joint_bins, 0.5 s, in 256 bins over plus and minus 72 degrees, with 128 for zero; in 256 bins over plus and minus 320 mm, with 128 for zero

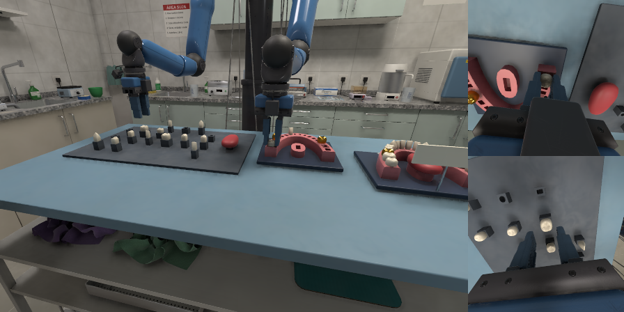R joints 16 11 97 0 -108 -107, 480 -334 996, 0 0 -100, -100 0 0, 38. L joints -9 24 71 0 -95 4, 575 137 959, 0 0 -100, -8 -100 0, 20. Torso joints 842. Base. Camera 1162 164 1151, -90 -21 -38, -23 97 0

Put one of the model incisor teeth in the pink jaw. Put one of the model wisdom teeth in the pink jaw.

128 128 128 128 128 128 102 128 128 128 128 128 128 84 128 128 128 128
